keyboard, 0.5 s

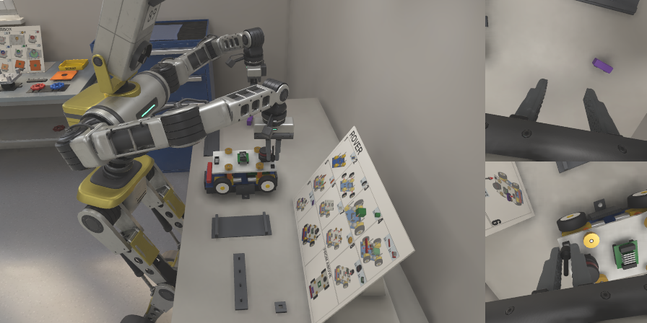R 73 613 861, 0 100 -1, -100 0 4, 14. L 24 572 1197, 0 100 1, -3 -1 100, 52. Base. Camera 753, -2 59 81, 100 3 0

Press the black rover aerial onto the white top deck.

R> f11 w4 x14
